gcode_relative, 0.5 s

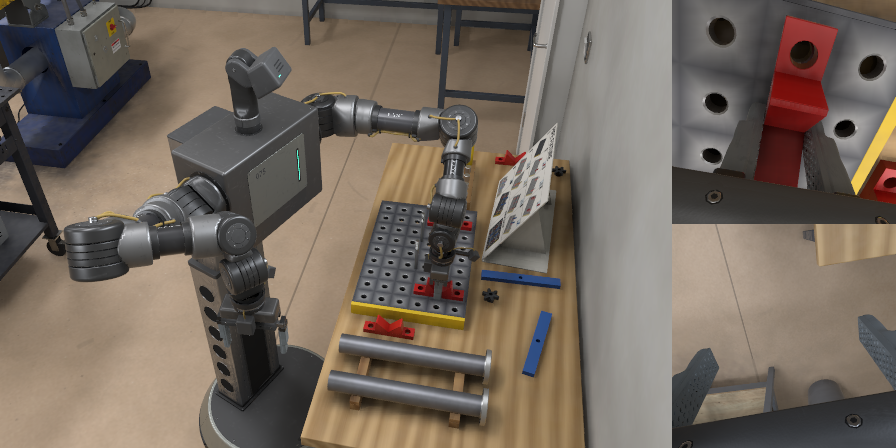R 376 -384 1172, 0 0 -100, 90 45 0, 110. L 500 204 901, -1 -1 -100, 38 -93 0, 29. Base. Camera 1069 -999 2238, -47 61 -64, 81 58 -3

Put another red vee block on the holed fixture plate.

T2 G91 G1 X0.2 Y0.4 Z0.2 A0.0 B0.0 C0.0 S45.4
